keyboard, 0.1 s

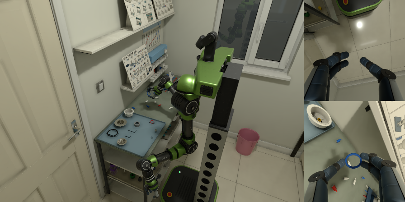R -26 996 1613, -67 56 48, -18 -76 62, 34, tips 0 -29 145, 12 22 146, -12 21 146. L -1 1216 733, 0 100 0, 68 0 -73, 26, tips 0 22 146, 12 -21 146, -12 -21 146. Base. Camera 1980, 0 56 83, 100 0 0

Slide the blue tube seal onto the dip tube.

R> d12 r11 w25 k3 e6 j3 x15 L> x1
